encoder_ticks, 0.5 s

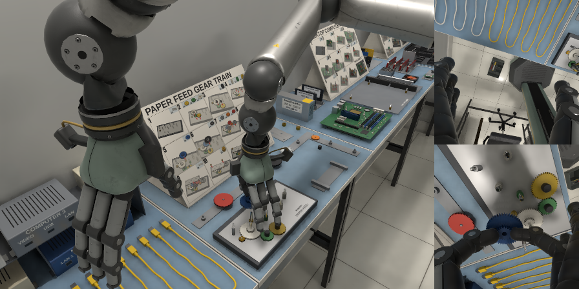R joints 101 8 -112 102 -67 4 40, 466 11 885, 4 1 -100, -80 59 -3, 13, tips 0 -18 129, 23 83 143, 0 12 131, -23 82 143. L joints -18 145 18 113 -56 42 -125, 474 341 1120, 0 0 -100, 0 -100 0, 126, tips 0 76 145, 23 -74 147, 0 -74 147, -23 -74 147. Torso joints 725. Base. Camera 233 533 1426, 44 -71 -55, -87 -49 -5
3202,2140,775,3211,1280,2096,2501,13,0,-18,129,23,83,143,0,12,131,-23,82,143,1844,3700,2258,3332,1413,2529,626,126,0,76,145,23,-74,147,0,-74,147,-23,-74,147,725,0,0,2048

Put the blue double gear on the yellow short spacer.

3182,2118,771,3204,1287,2078,2507,0,0,-14,127,23,83,143,0,6,128,-23,82,143,1844,3700,2258,3332,1413,2529,626,126,0,76,145,23,-74,147,0,-74,147,-23,-74,147,726,0,0,2048
